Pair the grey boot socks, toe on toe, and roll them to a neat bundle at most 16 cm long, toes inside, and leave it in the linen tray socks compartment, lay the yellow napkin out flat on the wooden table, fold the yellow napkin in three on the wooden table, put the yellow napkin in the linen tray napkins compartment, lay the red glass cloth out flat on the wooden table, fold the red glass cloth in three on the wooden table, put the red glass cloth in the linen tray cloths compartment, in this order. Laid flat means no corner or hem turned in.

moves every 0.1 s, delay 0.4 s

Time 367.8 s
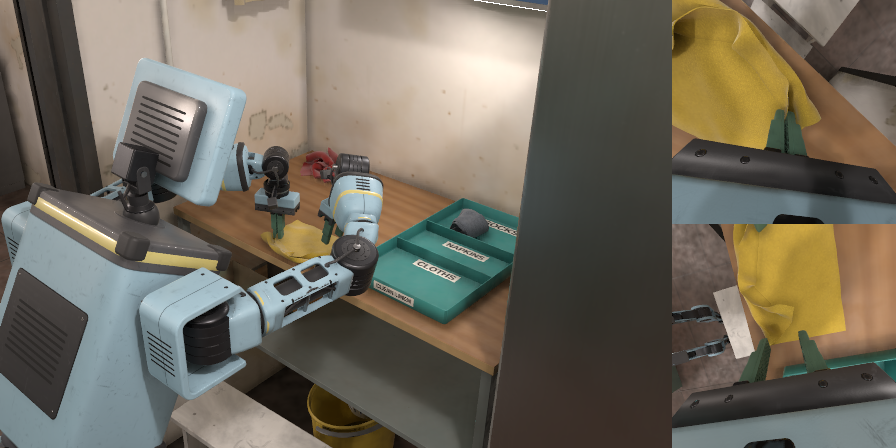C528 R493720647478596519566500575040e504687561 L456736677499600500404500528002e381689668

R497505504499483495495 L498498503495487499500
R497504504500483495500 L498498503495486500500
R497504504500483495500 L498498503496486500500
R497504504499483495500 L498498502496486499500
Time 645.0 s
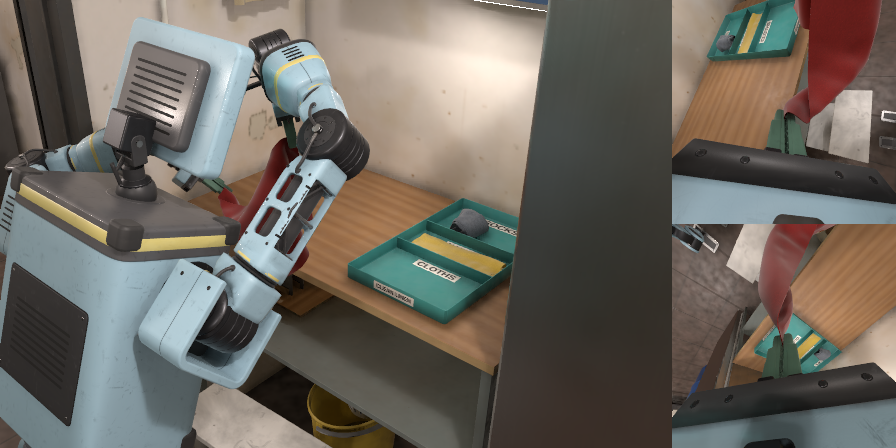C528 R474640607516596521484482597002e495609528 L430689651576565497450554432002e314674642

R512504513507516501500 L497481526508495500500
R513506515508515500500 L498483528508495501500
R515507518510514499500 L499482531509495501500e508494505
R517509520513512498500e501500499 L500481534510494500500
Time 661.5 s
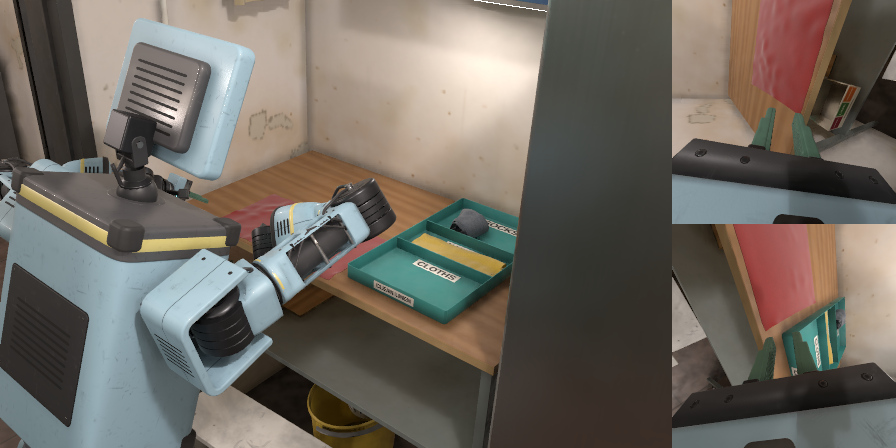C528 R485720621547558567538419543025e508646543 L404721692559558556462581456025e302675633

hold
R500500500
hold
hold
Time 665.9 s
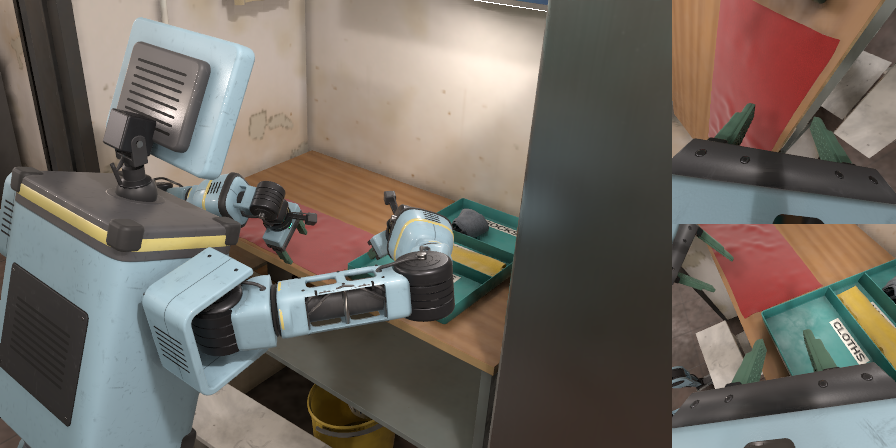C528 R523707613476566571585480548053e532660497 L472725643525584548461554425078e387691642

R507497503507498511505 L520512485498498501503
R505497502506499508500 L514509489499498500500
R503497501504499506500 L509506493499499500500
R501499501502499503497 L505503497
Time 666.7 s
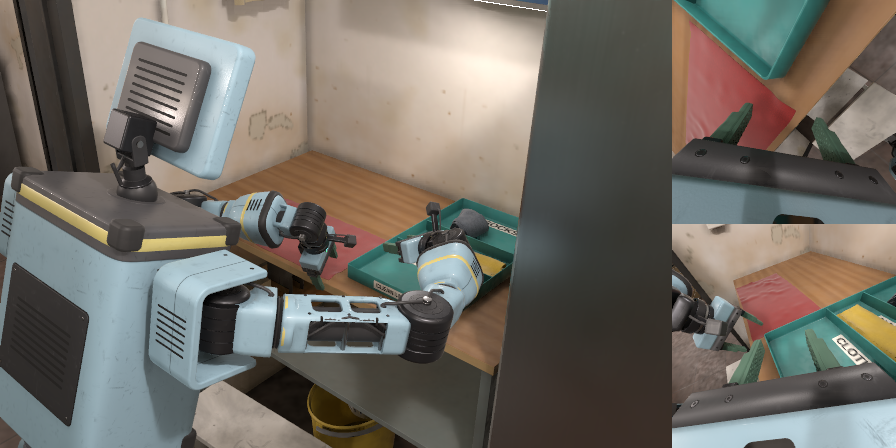C528 R532704614453537580586500550058e532678497 L491735630519588544466548419084e407693629

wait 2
L500503500
L500506499
L500509499
L500511499
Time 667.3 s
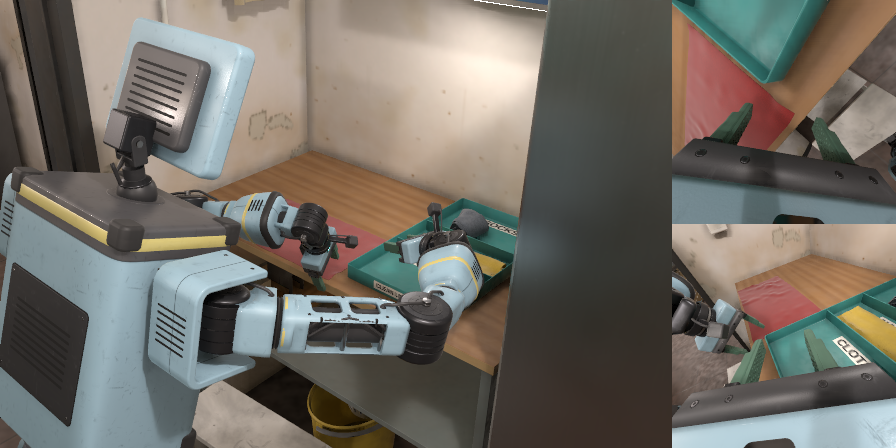C528 R532704614453536581586500550055e532679498 L491735630519588544465548419084e407693628

L500513499
L499514498
L497512496
L494508493
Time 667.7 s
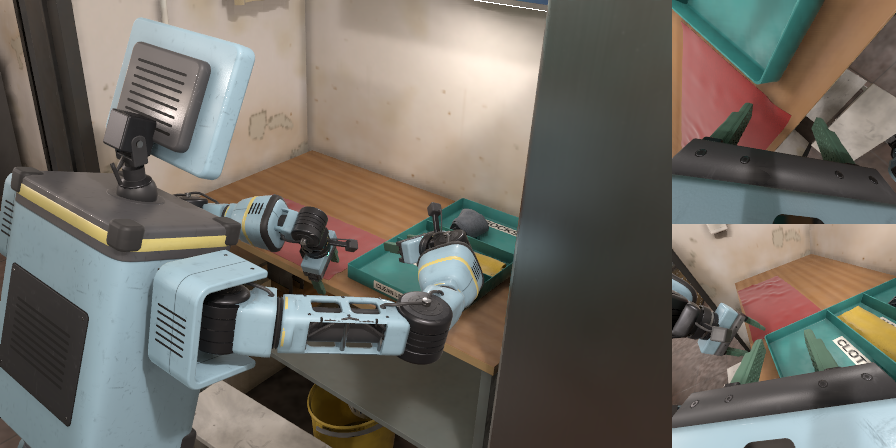C528 R532704614453536581586500550055e532679498 L491737630519588544466548419084e407694628

L492504491501500499500e496499503
L490502489e497494505
L491502489
L492502491
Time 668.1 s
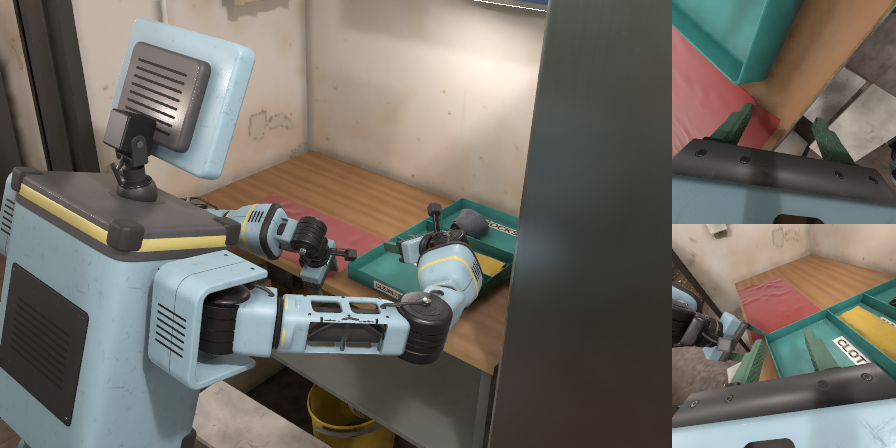C528 R532704614453536581586500550055e532679498 L490743628519588544465548419084e407697627

L493502493500499501500
L495502495
L497501497
hold
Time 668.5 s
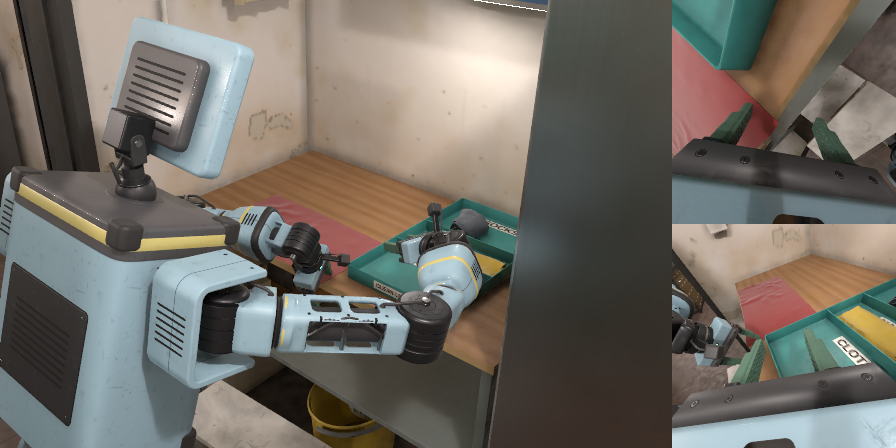C528 R532704614453536581586500550055e531679498 L487743624520587545466550420085e405696629

hold
hold
L500500502502500499493e500496503
L501497505505500498478
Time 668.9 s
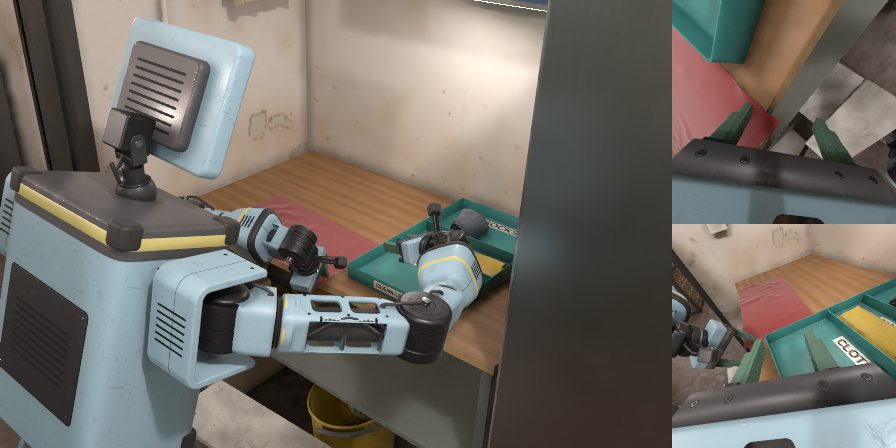C528 R532704614453536581586500550055e531679498 L485743622519587546467550420084e404696629

L501495506508500497500e502487505
L501494506510500496479e504482505
L502491506512500495500e505481504
L501491504512500494475e506482502
L501492503511500495500
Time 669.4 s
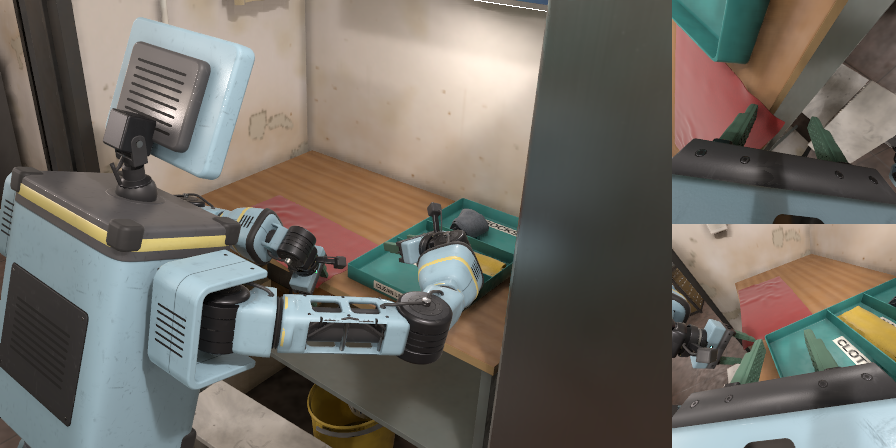C528 R532704614453536581586500550055e532679498 L485742623521584550468554422064e404695630

L501494503509500496480e505489499
L501497502506500498500
L501497502504500499495e504490499
L500499502
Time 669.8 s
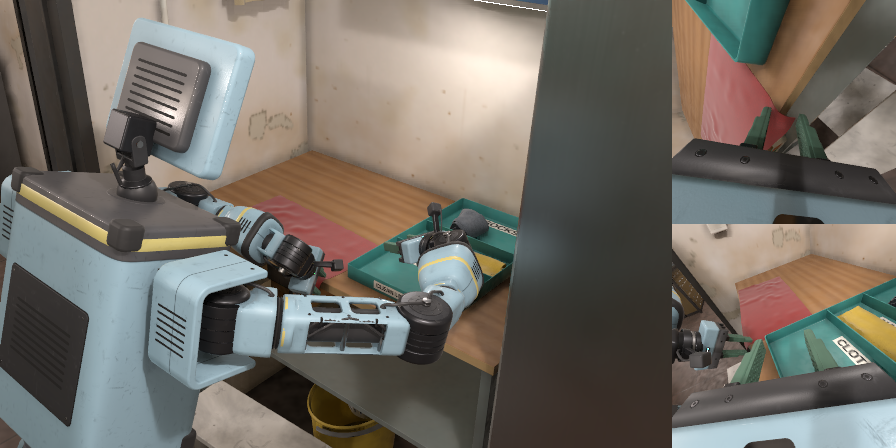C528 R532704614453536581586500550055e532679498 L486739625527573563472568433029e407687631

L500500501501500499500e503492500
hold
L501499500
hold
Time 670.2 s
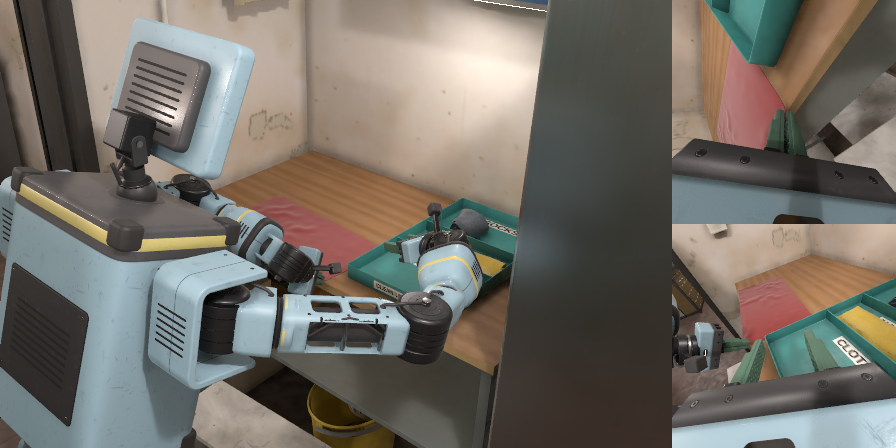C528 R532704614453536581586500550055e532679498 L486737626530565570475576440003e409683631

hold
L500493501e502489500
L501485503501500500500e503479501
L502475505
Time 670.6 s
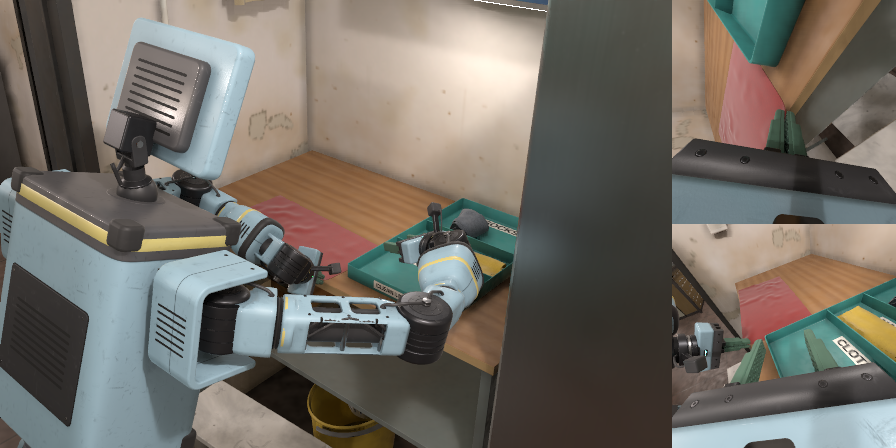C528 R532704614453536581586500550055e532679498 L486737627530564571476577441003e409681631

L502469507501500500500
L502461510502501499500
L502459510503502498500
L502458510504502499500
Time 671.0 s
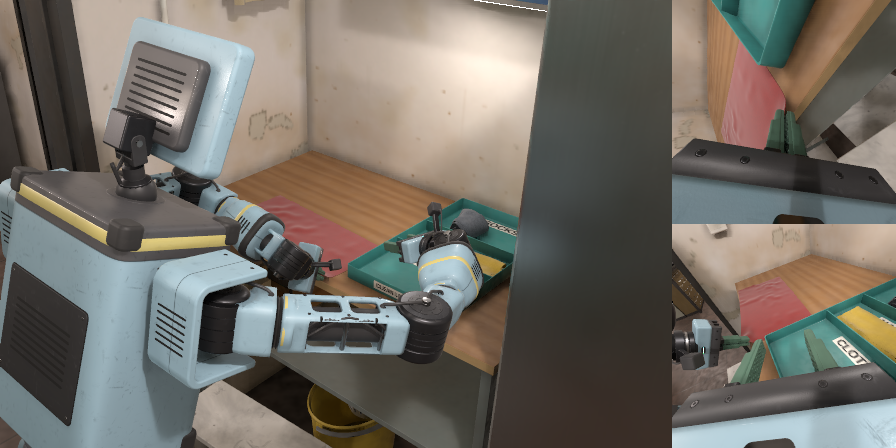C528 R532704615453536581586500550055e531679498 L486735627530564571476577441003e410676631

L503457511504502499500
L503457511503502498500
L503458511503503498500
L503457510503503499500
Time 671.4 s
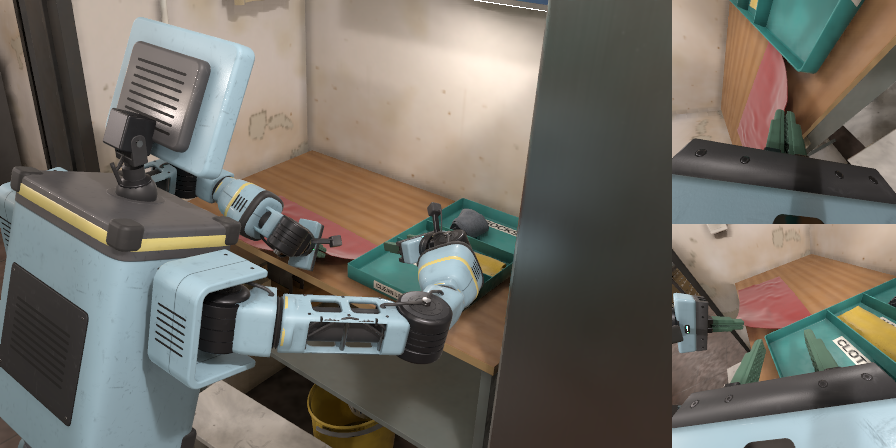C528 R532704615453536581586500550055e531679498 L487718631532561573476579444003e408667634

L502456509503503499500
L502456508503503498500
L502457507503504498500e490475501
L502457508503504499500
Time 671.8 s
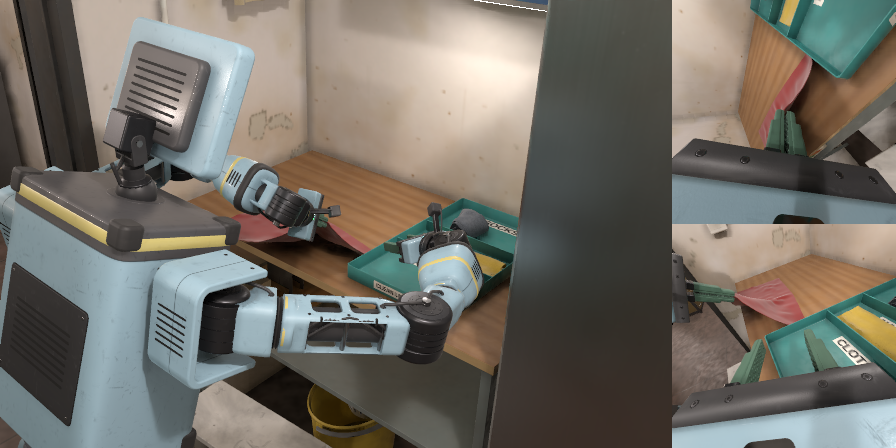C528 R532704614453536581586500550055e531679498 L488702635536557574476582449003e404657636

L502456508503503498500
L502456508502503498500
L502457507502504499500
L502460506503504499500
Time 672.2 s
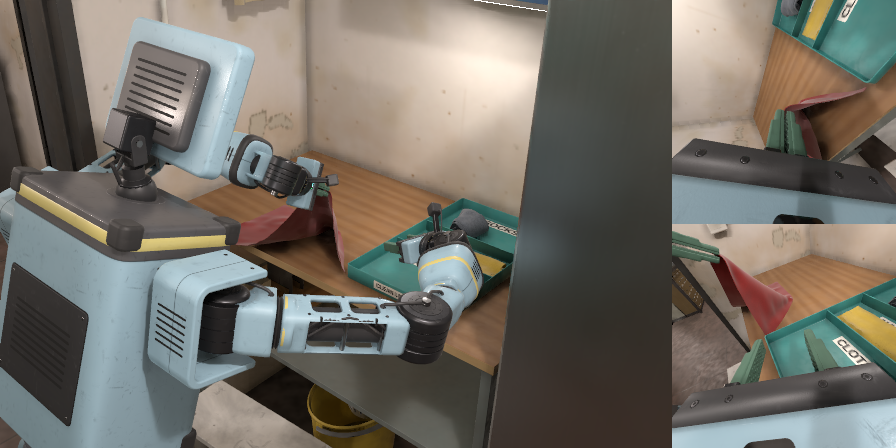C528 R532704614453536581586500550055e531679498 L489681639541552575475585454003e400647637

L502464504503503498500
L501473503502502499500
L501481502501502499500
L501490502
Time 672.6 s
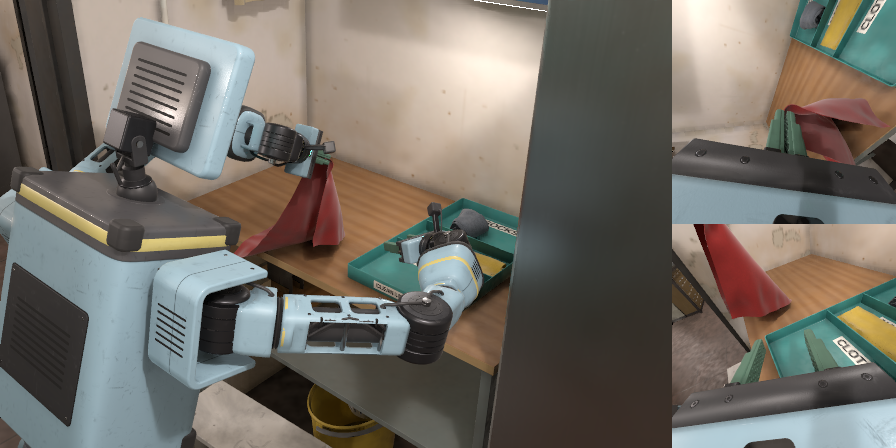C528 R532704614453536581586500550055e532679498 L490661643546549574474587459003e396638637

L500497501
hold
hold
hold
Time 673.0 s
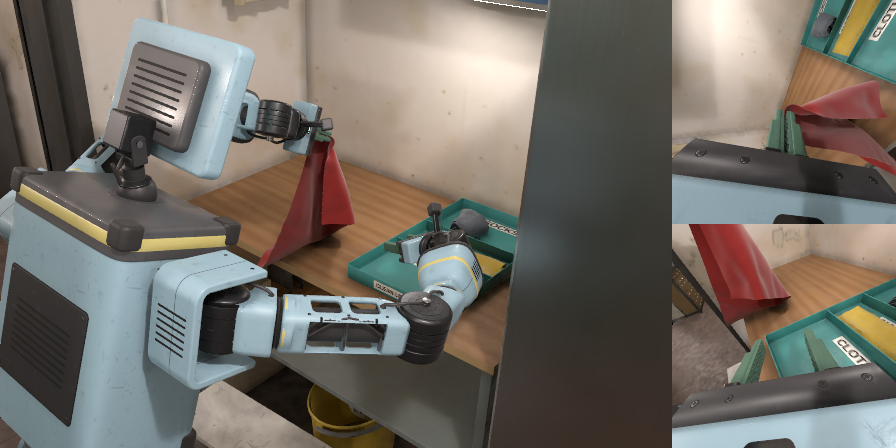C528 R532704614453536581586500550055e532679498 L491649644550546574474589462003e394633636

hold
hold
hold
hold
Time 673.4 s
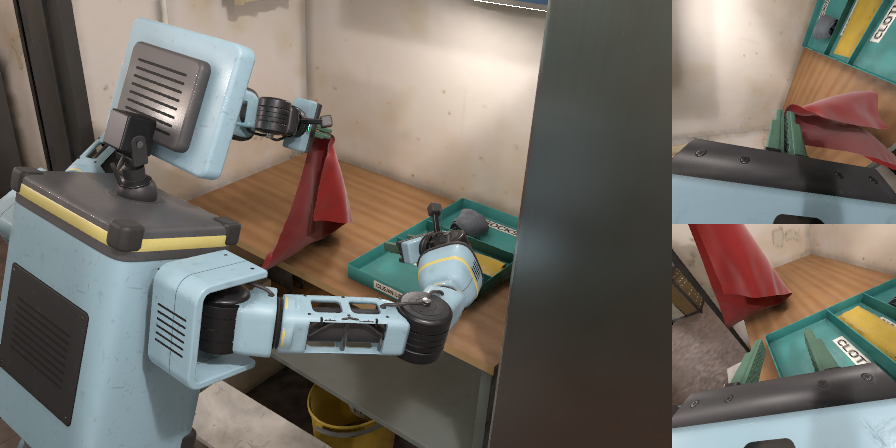C528 R532704614453536581586500550055e532679498 L491648644550545573475589462003e394633636

hold
hold
hold
hold
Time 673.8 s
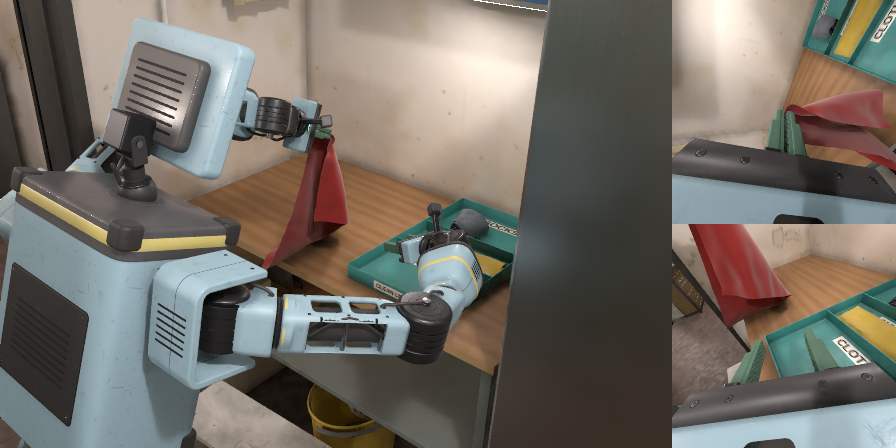C528 R532704614453536581586500550055e532679498 L491648644550545573475589462003e394633636

hold
hold
hold
hold
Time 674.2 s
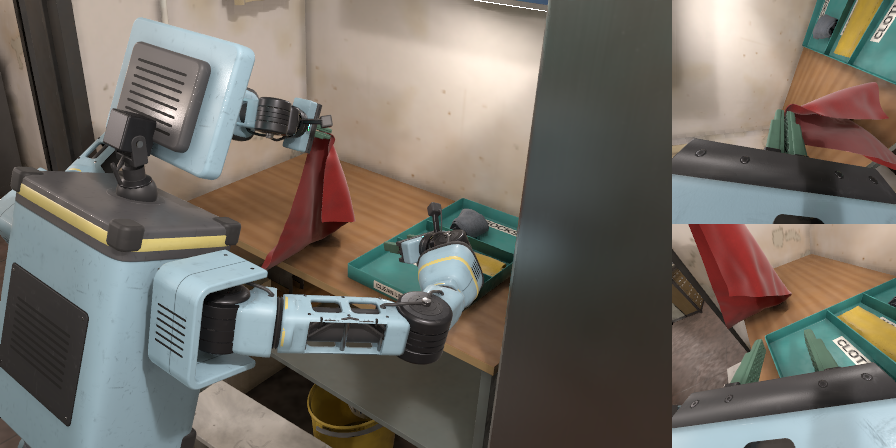C528 R532704614453536581586500550055e532679498 L491648644550545573475589462003e394633636

hold
hold
hold
hold
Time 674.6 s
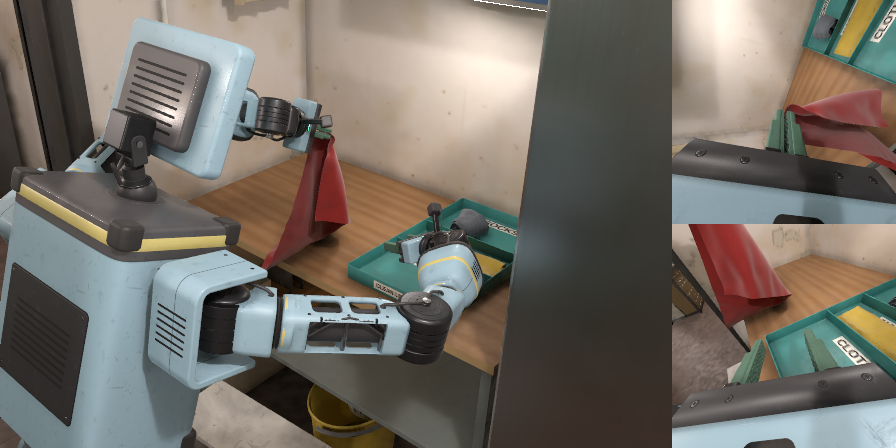C528 R532704614453536581586500550055e532679498 L491648644550545573475589462003e394633636

hold
hold
hold
hold
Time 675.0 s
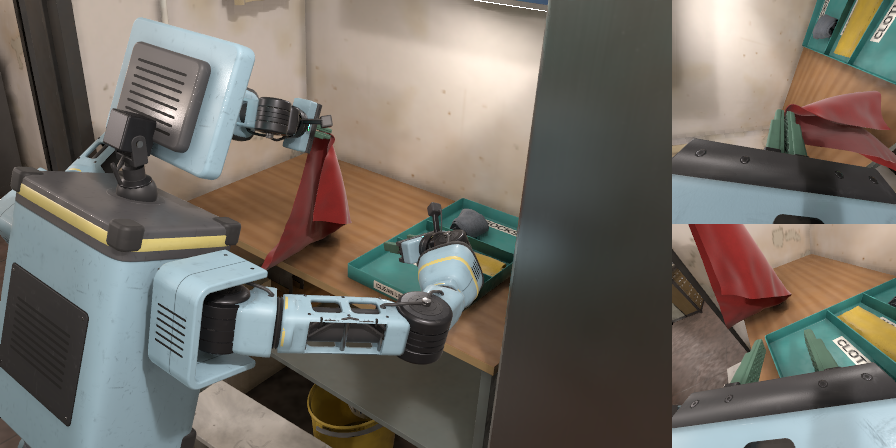C528 R532704614453536581586500550055e532679498 L491648644550545573475589462003e394633636

hold
hold
hold
hold
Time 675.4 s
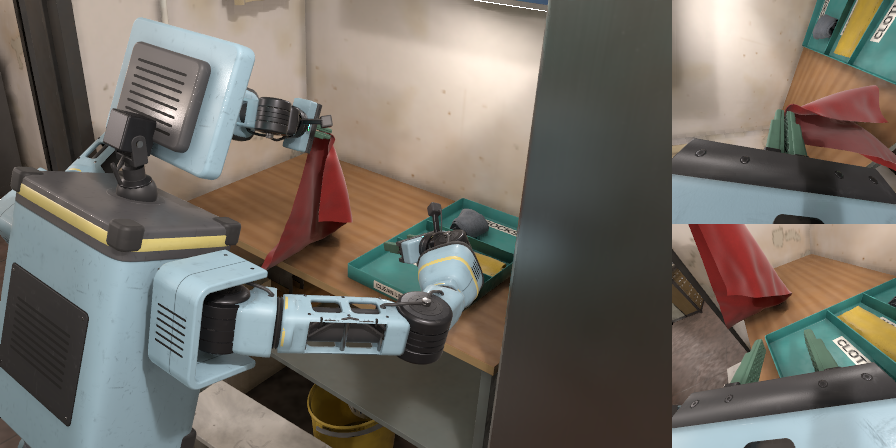C528 R532704614453536581586500550055e532679498 L491648644550545573475589462003e394633636

hold
hold
hold
hold
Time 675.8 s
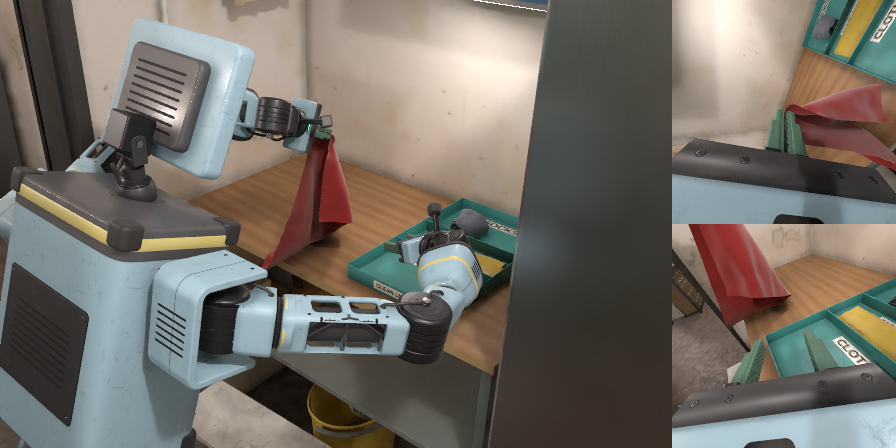C528 R532704614453536581586500550055e532679498 L491648644550545573475589462003e394633636

hold
hold
hold
hold
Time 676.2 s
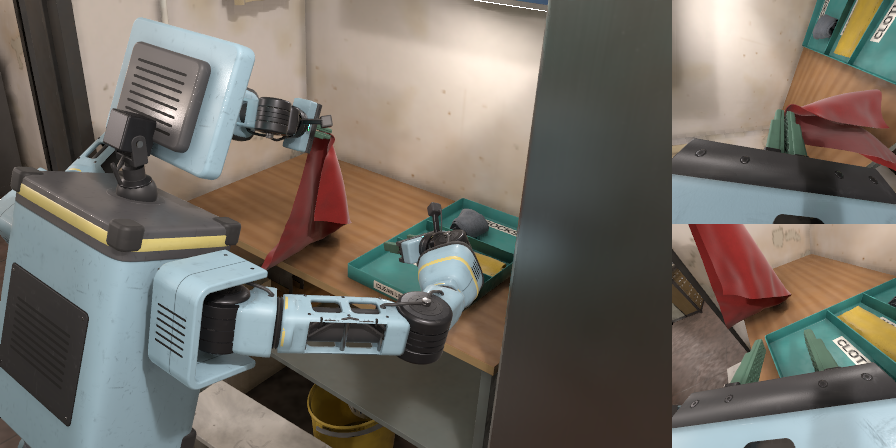C528 R532704614453536581586500550055e532679498 L491648644550545573475589462003e394633636

hold
hold
hold
hold
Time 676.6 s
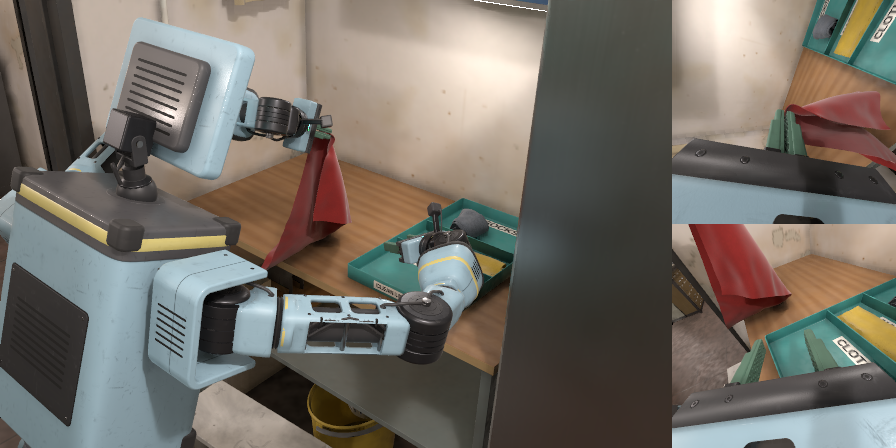C528 R532704614453536581586500550055e532679498 L491648644550545573475589462003e394633636

hold
hold
hold
hold
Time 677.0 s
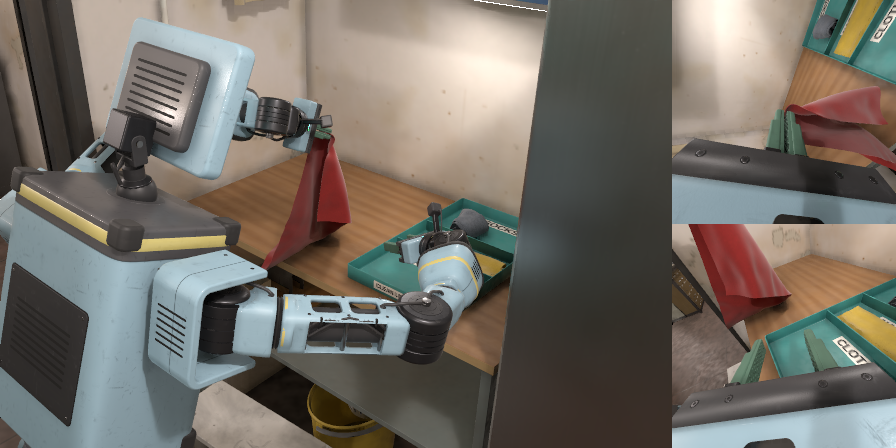C528 R532704614453536581586500550055e532679498 L491648644550545573475589462003e394633636

hold
hold
hold
hold
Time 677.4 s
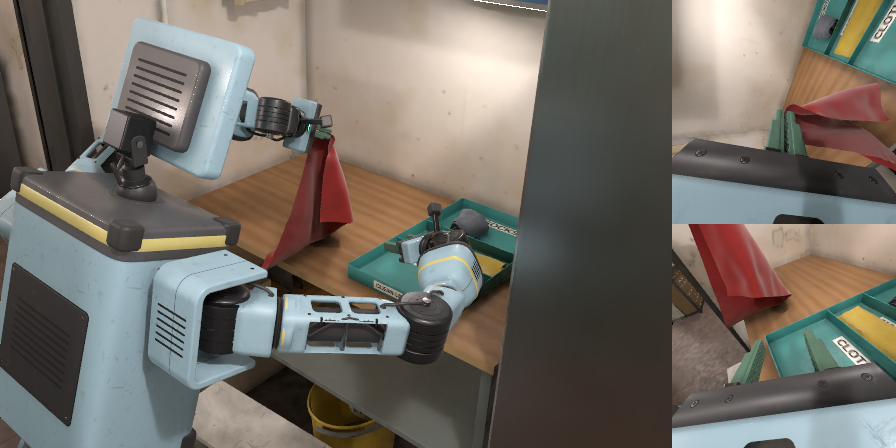C528 R532704614453536581586500550055e532679498 L491648644550545573475589462003e394633636

hold
hold
hold
hold
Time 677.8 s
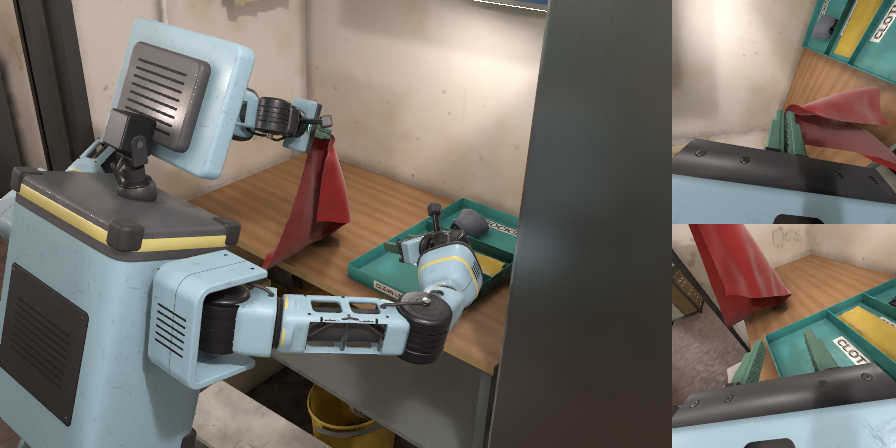C528 R532704614453536581586500550055e532679498 L491648644550545573475589462003e394633636

hold
hold
R497500500498502499500
R493499500495504498500
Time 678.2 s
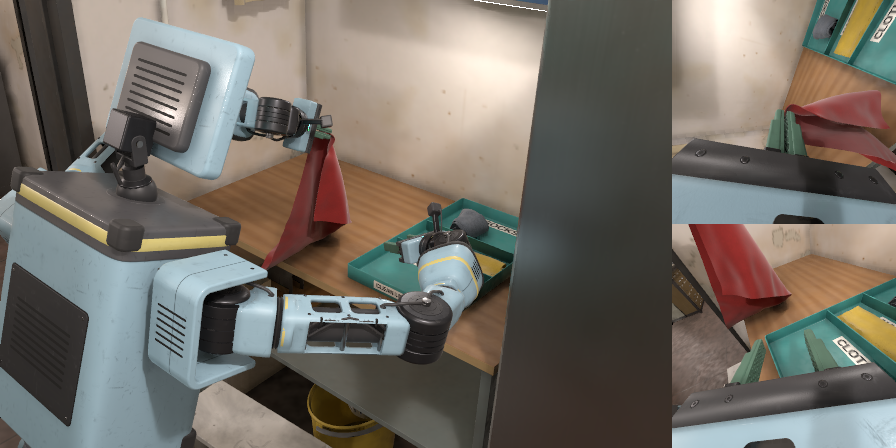C528 R532704614453536581586500550055e532679498 L491648644550545573475589462003e394633636

R490498500493506498500
R487498500491508497500
R484498500489509496500
R482496500489510495503e500457501
R480496500488511495500
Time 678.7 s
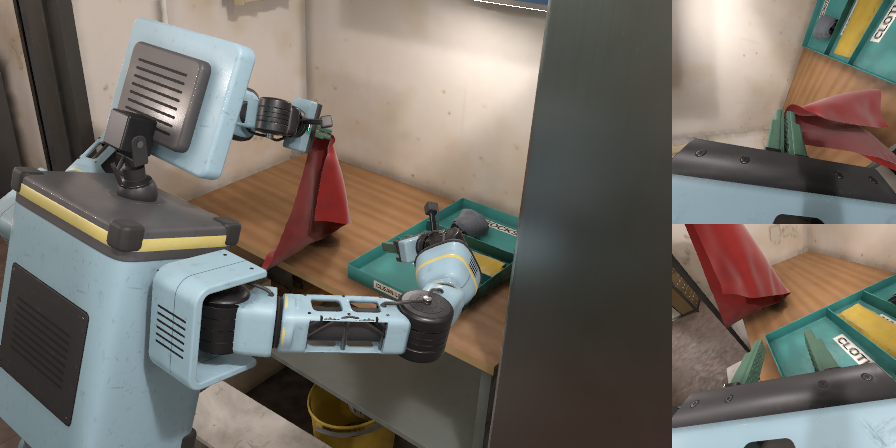C528 R530704615456540581588500548055e532677496 L491648644550545573475589462003e394633636

R479495500488511496500
R479497500491512497496
R481495500494513498500
R483496499496511499500
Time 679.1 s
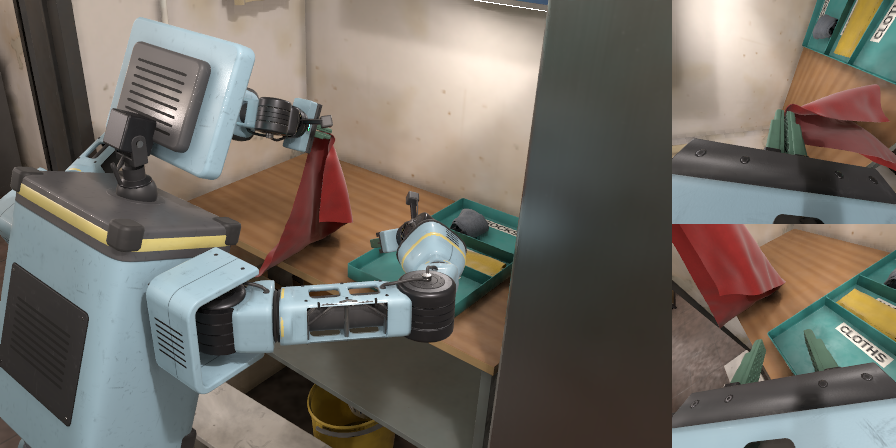C528 R525703615467552579593502537055e533663495 L491648644550545574475589462003e394633636

R488497499498508500500e478455516
R491498499499507500500e479465515
R491499499500506501500e484475511
R490498499500505501500
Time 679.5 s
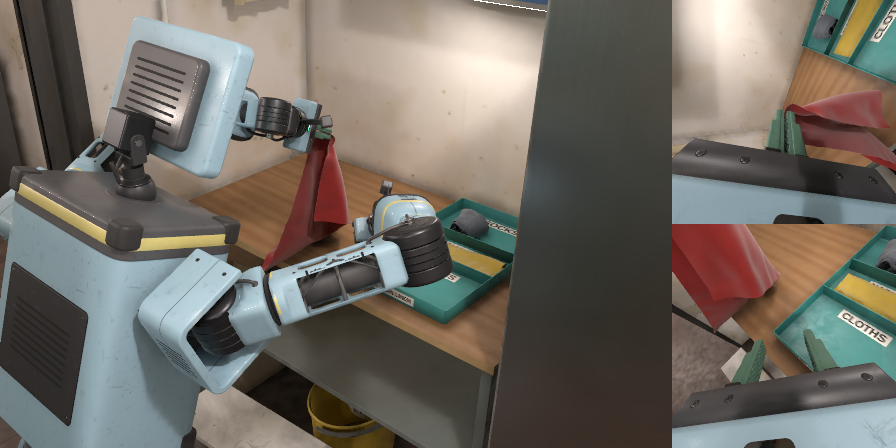C528 R514701615486565575598500518054e528640501 L491648644550545573475589462003e394633636

R489498499499507501500
R483499498499511500500
R477492500500515500500
R474490500501517500500
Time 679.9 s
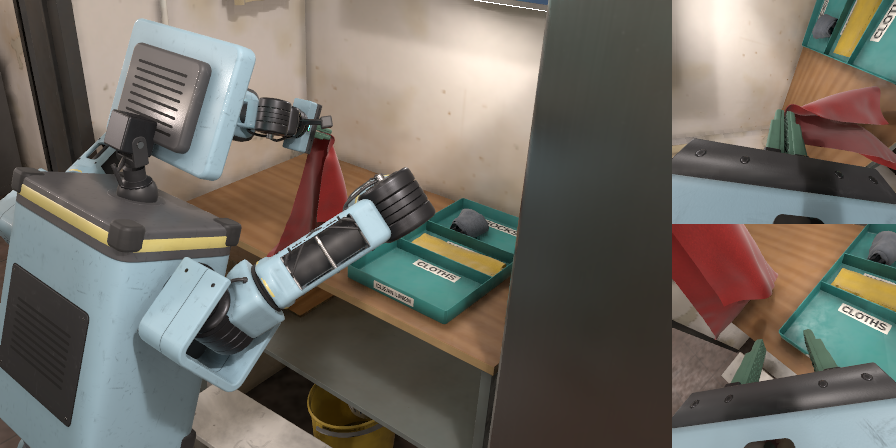C528 R510700614494566575600500508054e520624507 L491648644550545574474589462003e394633636

R473491501501517500500
R476494504500517500500
R480497507500517500500e483493533
R483499509503516498500
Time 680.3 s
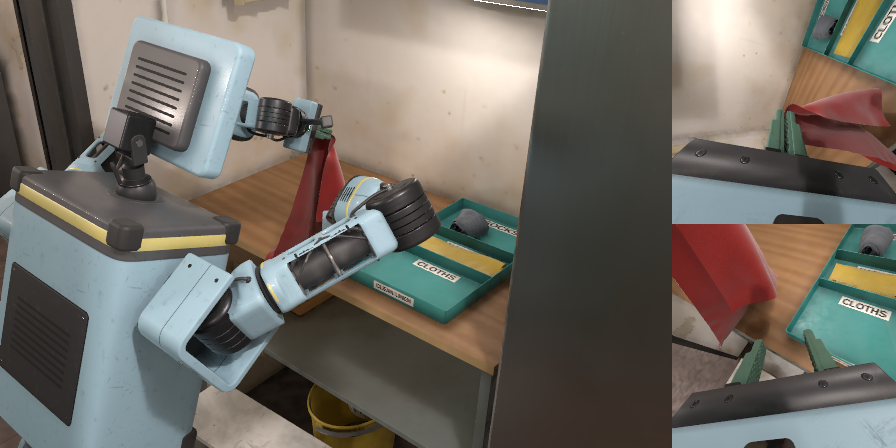C528 R502698613506567574600500492054e523630506 L491648644550545573474589462003e394633636

R485500511505515496500
R485500513506514495500
R485500514507514494500e475502538
R486501513508514494500
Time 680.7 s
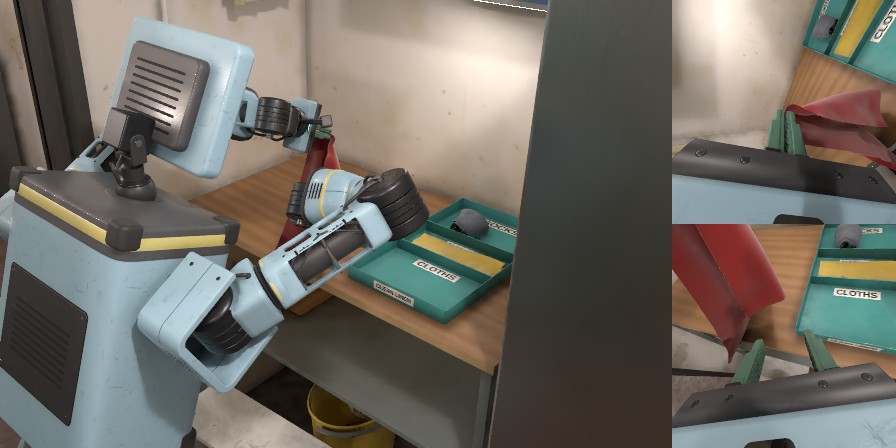C528 R493695614522566572595500470054e518629517 L491648644550545574475589462003e394633636

R486500512508514494500
R487500511507514494500
R489500511507514494503e469507531
R496503514507513495500
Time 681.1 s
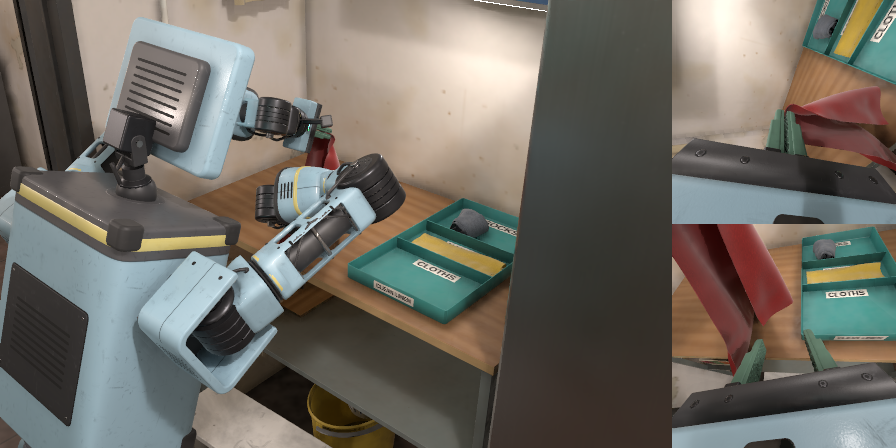C528 R486695619542559569586498449054e509630533 L491648644550545574475589462003e394633636

R503507519506512495497
R513511522505509496500
R519512522503505498500
R519511517501502499500
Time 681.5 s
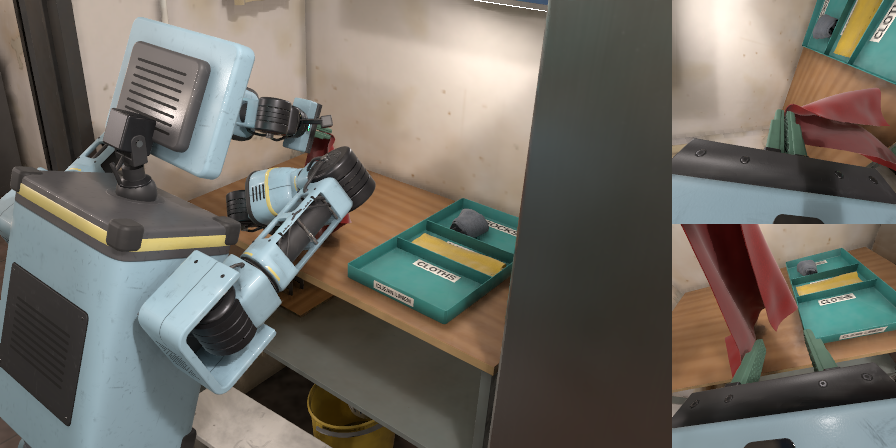C528 R480695625563545563571498430054e497633547 L491648644550545574475589462003e394633636

R515508511
R508504505
Re499498500
hold
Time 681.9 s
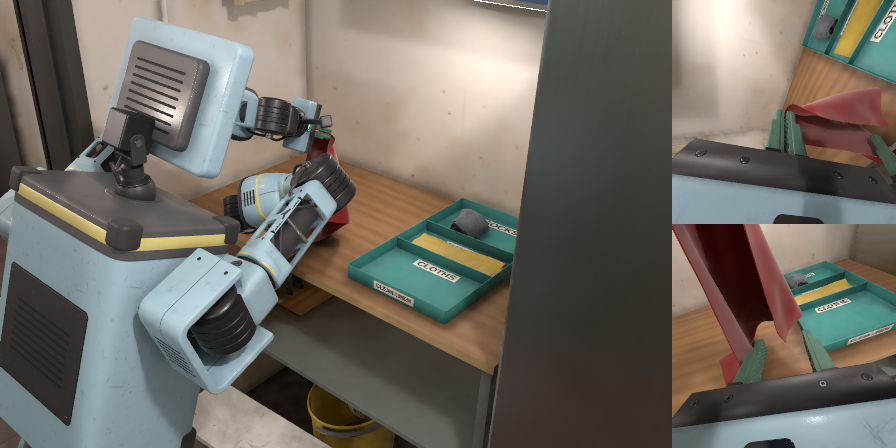C528 R484699634574537557561500421051e490641555 L491648644550545573475589462003e394633636

hold
hold
R503499499500500500474
R505498499500500500460
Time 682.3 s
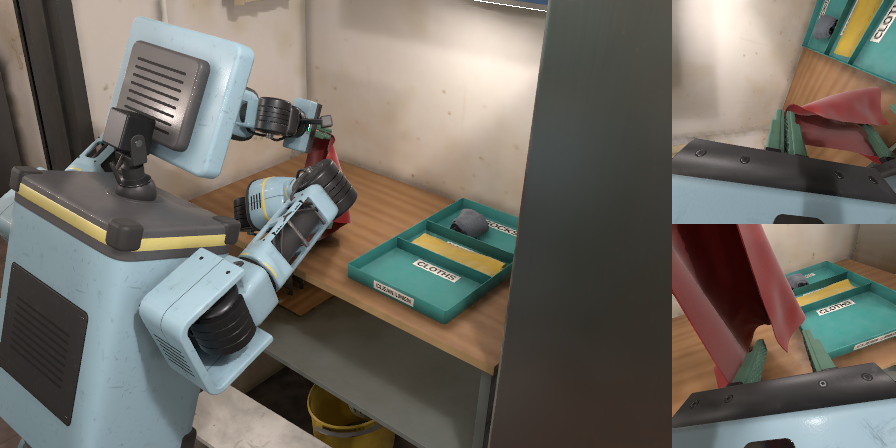C528 R488701637574536556561500420051e490643556 L491648644550545573475589462003e394633636

R504498499500500500460
R501499500500500500465
hold
hold
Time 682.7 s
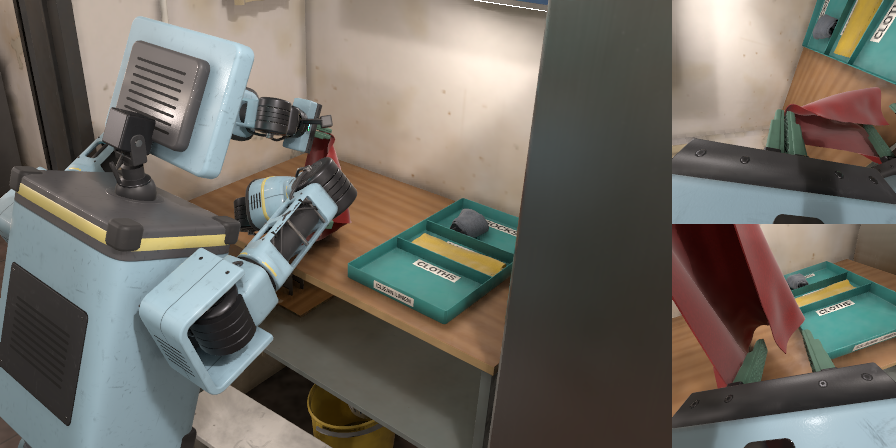C528 R489701637574536556561500420042e490642555 L491648644550545573475589462003e393633636

hold
hold
hold
hold
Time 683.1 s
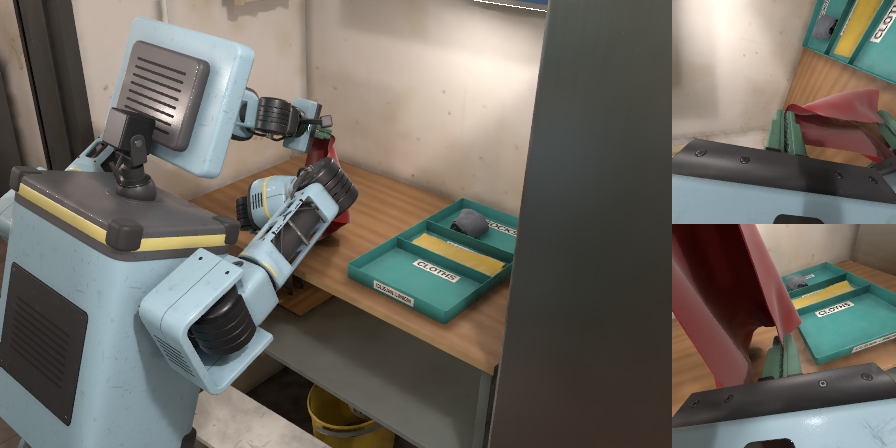C528 R490701637574536556561500420002e491642555 L491648644550545573475589462003e393633636

hold
hold
hold
hold
R502498499498499499500 L497498503500502500500
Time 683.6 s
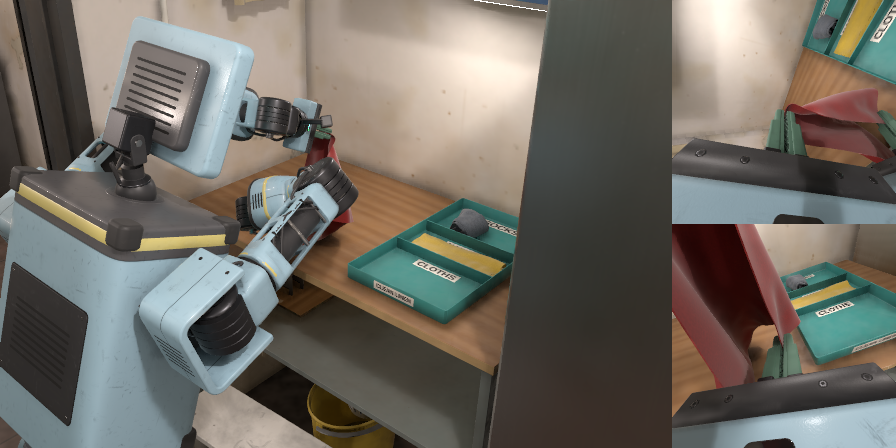C528 R489701637574536556561500420002e491642555 L491648644550545573475589462003e393633636

R503495499496497497500 L494496506500504499500
R504490499494495494500 L491495510499505498500
R506487499492494492500 L489494512498507497500
R507485499491493491500 L487492515499509496500
